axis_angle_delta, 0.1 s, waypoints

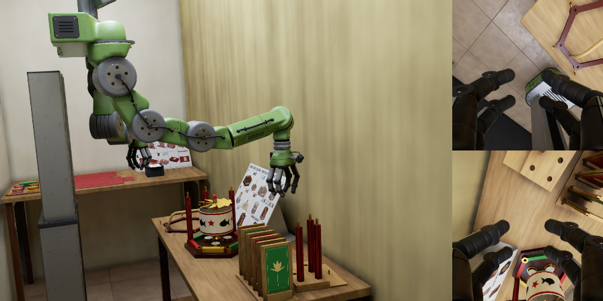R 632 -140 267, 0 1 -100, -91 -41 0, 40, tips 19 -28 147, 18 28 146, -18 28 146, -18 -28 146. L 224 592 287, -1 0 -100, 71 -71 0, 30, tips 18 23 147, 18 -23 147, -18 -23 147, -18 23 147. Base. Camera -19 -1559 642, 30 94 -14, 95 -31 -6

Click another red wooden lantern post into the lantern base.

right position: 0.3 -2.7 -0.3; rotation: -0.74 0.49 -0.46 0.5; gripper: 4.0; thumb: 0.0 0.0 0.0; index: 0.0 0.1 0.0; middle: 0.0 0.0 0.0; ring: 0.0 0.0 0.0
left position: 0.0 0.0 0.0; rotation: 0.57 0.21 -0.79 0.3; gripper: 3.0; thumb: 0.0 0.0 0.0; index: 0.0 0.1 0.0; middle: 0.0 0.1 0.0; ring: 0.0 -0.1 0.0
base: 0.0 0.1 0.0
